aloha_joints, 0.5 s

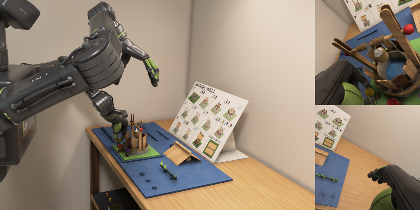R joints 117 15 -73 99 -98 105 -99, 426 9 393, 0 0 -100, 100 0 0, 96, tips 15 -12 123, 21 106 124, 4 106 125, -13 107 122, -28 104 102. L joints 98 72 -120 128 41 -88 111, 397 378 56, -3 8 -100, -67 -74 -4, 6, tips 15 -30 125, 16 -59 125, 7 -44 66, -10 -41 59, -21 -40 54. Torso joints 407. Base. Camera 330 -1023 601, 16 95 -26, 99 -15 4
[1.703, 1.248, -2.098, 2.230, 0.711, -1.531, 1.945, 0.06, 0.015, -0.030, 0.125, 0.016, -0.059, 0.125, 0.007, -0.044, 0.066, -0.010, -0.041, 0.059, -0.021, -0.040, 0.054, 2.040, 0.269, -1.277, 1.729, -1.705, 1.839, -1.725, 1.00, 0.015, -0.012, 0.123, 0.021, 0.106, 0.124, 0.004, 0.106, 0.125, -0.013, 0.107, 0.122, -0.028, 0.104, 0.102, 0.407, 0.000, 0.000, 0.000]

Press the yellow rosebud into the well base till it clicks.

[1.699, 1.246, -2.099, 2.228, 0.707, -1.529, 1.950, 0.00, 0.017, -0.039, 0.122, 0.017, -0.052, 0.123, 0.007, -0.044, 0.066, -0.010, -0.041, 0.059, -0.021, -0.040, 0.054, 2.040, 0.269, -1.277, 1.729, -1.705, 1.839, -1.725, 1.00, 0.015, -0.012, 0.123, 0.021, 0.106, 0.124, 0.004, 0.106, 0.125, -0.013, 0.107, 0.122, -0.028, 0.104, 0.102, 0.407, 0.000, 0.000, 0.000]
